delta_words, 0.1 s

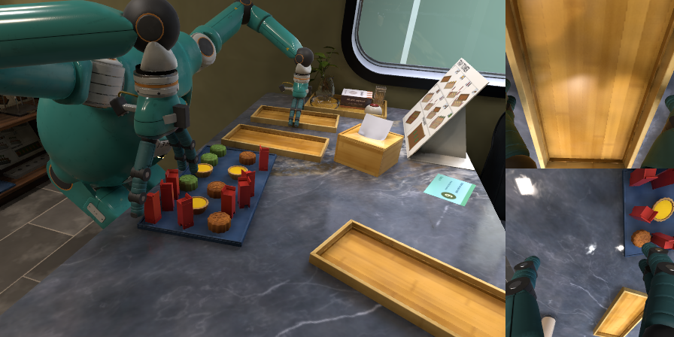R -128 284 492, 0 100 0, 33 0 94, 126, tips 0 -75 146, 12 74 147, -12 74 147. L 196 461 1342, 0 100 0, 28 0 96, 126, tips 0 98 128, 12 -97 132, -12 -97 132. Base. Camera 472, 2 46 89, 100 -4 0

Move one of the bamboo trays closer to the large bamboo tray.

R right 0 L left 5 down 1 away 3 tipaway 0t500497502i500501501m500501501 B500500500
